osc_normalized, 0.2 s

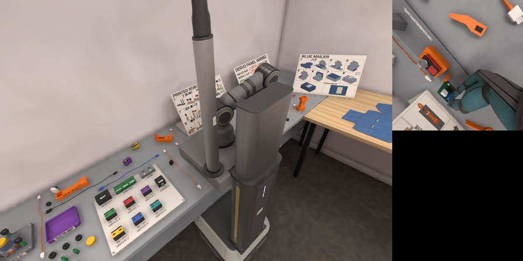R 209 -385 58, 100 4 -4, -4 1 -100, 1, tips 13 30 104, 13 49 105, 6 38 53. Base. Camera -443 466 785, 66 -43 -62, -62 -78 -11

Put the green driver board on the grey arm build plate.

[-0.003, -0.003, -0.025, 0.000, 0.000, 0.000, 1.00, 0.000, 0.000, 0.000, 0.000, 0.000, 0.000, 0.000, 0.000, 0.000, 0.000, 0.000, 0.000]
